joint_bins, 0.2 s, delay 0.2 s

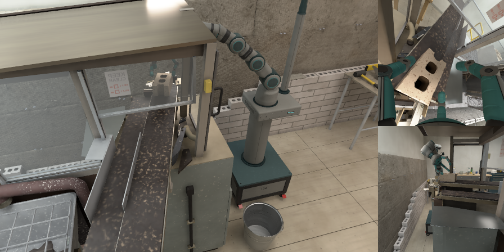R joints 97 42 -7 39 51 86 6, 103 -748 1287, 74 -33 -58, -23 -94 25, 114, tips 0 -79 179, 44 26 177, -59 37 179. Camera 1451 -902 1965, -76 18 -62, 24 97 -2

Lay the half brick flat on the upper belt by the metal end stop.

137 120 129 135 129 125 128 162 128 130 128 128 128 128 128 128 128
